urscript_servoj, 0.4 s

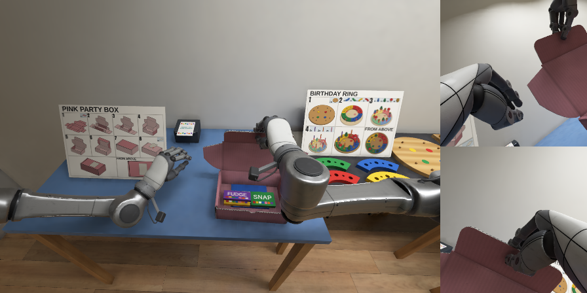R joints 52 54 -74 140 -20 -89 99, 580 -115 1079, 71 16 -69, 70 -6 71, 0, tips 18 44 133, 25 58 136, 6 57 135, -11 57 132. L joints 51 63 -93 110 -78 -57 145, 590 121 960, 76 -48 -43, -37 23 -90, 4, tips 17 -40 134, 25 -61 136, 7 -61 136, -11 -61 132. Torso joints 719. Base. Head 0 41. Camera 137 1 1425, 75 0 -66, 0 -100 0
servoj([0.9111, 0.9487, -1.2887, 2.4420, -0.3512, -1.5502, 1.7340]) # right
rq_move(255) # right
set_thumb([0.018, 0.044, 0.133]) # right
set_index([0.025, 0.058, 0.136]) # right
set_middle([0.006, 0.057, 0.135]) # right
set_ring([-0.011, 0.057, 0.132]) # right
servoj([0.8971, 1.1023, -1.6245, 1.9125, -1.3602, -0.9876, 2.5369]) # left
rq_move(244) # left
set_thumb([0.017, -0.040, 0.134]) # left
set_index([0.025, -0.061, 0.136]) # left
set_middle([0.007, -0.061, 0.136]) # left
set_ring([-0.011, -0.061, 0.132]) # left
set_torso([0.719])
set_base([0.000, 0.000, 0.0000])
set_head([0.0013, 0.7218])

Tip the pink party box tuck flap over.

servoj([0.8520, 0.9298, -1.3542, 2.3782, -0.5834, -1.5188, 1.7660]) # right
set_thumb([0.018, 0.057, 0.128]) # right
set_index([0.022, 0.046, 0.131]) # right
set_middle([0.006, 0.051, 0.133]) # right
set_ring([-0.011, 0.053, 0.131]) # right
servoj([0.8965, 1.0998, -1.6248, 1.9079, -1.3615, -0.9876, 2.5395]) # left
set_ring([-0.011, -0.061, 0.131]) # left
set_torso([0.720])
set_base([0.000, 0.000, 0.0002])
